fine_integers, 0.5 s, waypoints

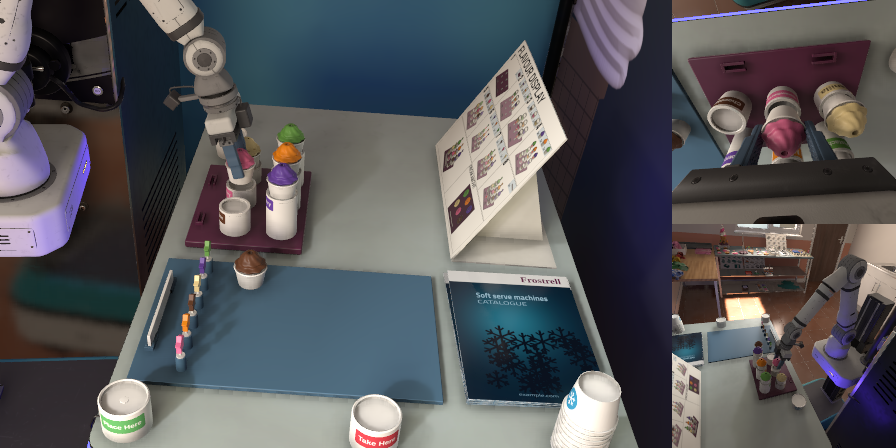R 483 -18 103, 25 -3 -97, 14 99 1, 53. Camera 495 -1275 853, 11 81 -57, 99 -10 6
48339,-1751,10348,2018,28754,-185,5253

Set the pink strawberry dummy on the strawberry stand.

48430,-1891,9609,2033,28762,-208,4753
